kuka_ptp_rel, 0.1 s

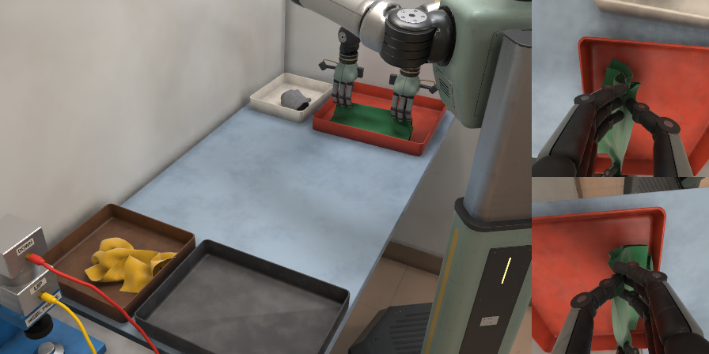R joints 93 -1 -110 93 -69 2 39, 442 66 93, 0 1 -100, -82 58 0, 0, tips 0 -7 146, 23 -1 144, 0 10 148, -23 1 146. L joints 100 34 -122 93 -63 7 -68, 555 229 96, 0 0 -100, 81 -58 0, 3, tips 0 16 145, 23 0 146, 0 -4 148, -23 0 146. Torso joints 778. Base. Camera -1071 699 933, 82 -10 -56, -12 -99 0

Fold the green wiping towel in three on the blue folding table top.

R: PTP_REL {A1 0.07, A2 0.00, A3 0.17, A4 0.37, A5 -0.15, A6 -0.04, A7 0.35}
R: GRIP(0.4)
L: PTP_REL {A1 0.14, A2 0.21, A3 0.03, A4 0.34, A5 -0.11, A6 -0.05, A7 0.08}
L: GRIP(0.0)
